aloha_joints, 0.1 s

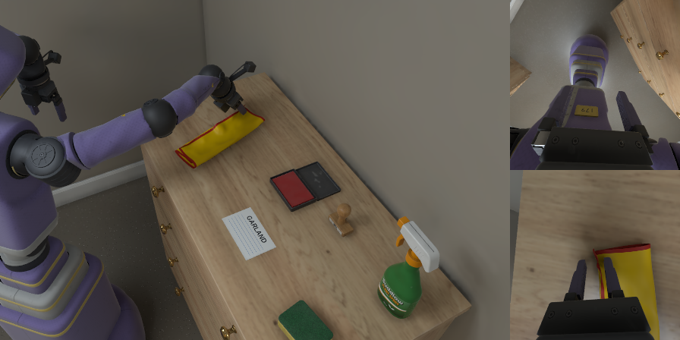R joints -55 126 45 57 100 -51 30, 511 -431 880, 45 -24 -86, -47 -88 0, 26. L joints 120 8 -69 114 119 -102 113, 225 -35 988, 0 0 -100, 0 -100 0, 68. Torso joints 235. Camera -471 -773 1756, 65 19 -74, 30 -95 1
[2.094, 0.145, -1.197, 1.993, 2.080, -1.785, 1.972, 1.00, -0.956, 2.206, 0.786, 1.002, 1.753, -0.895, 0.523, 0.39, 0.235]

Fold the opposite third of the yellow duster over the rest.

[2.095, 0.146, -1.197, 1.994, 2.080, -1.785, 1.973, 1.00, -0.878, 2.204, 0.788, 1.009, 1.755, -0.970, 0.506, 0.39, 0.235]
